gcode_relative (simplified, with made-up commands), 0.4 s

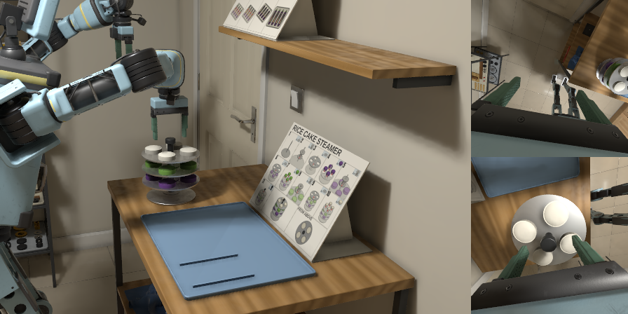R 492 -105 218, 0 0 -100, -100 10 0, 86. L 481 310 403, 0 0 -100, 0 -100 0, 110. Base. Camera -163 -1718 725, 46 83 -32, 88 -48 2

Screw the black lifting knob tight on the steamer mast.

T1 G91 G1 X-47.4 Y-37.3 Z22.8 A-0.1 B0.5 C12.3 S110.0
